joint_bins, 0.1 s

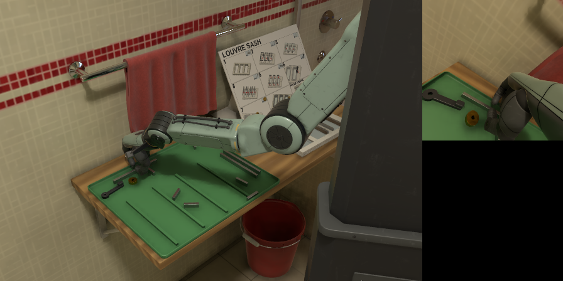R joints -72 24 56 -26 -42 38, 329 626 20, 8 9 -99, 67 73 12, 3, tips 22 40 129, 24 72 131, 8 53 89, -13 48 80. Torso joints 760. Base. Camera -695 205 832, 82 15 -55, 18 -98 0

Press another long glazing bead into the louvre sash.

128 129 124 126 130 130 7 128 128 128 128 128 128 128 128 128 128 128 128 128 128 128 128
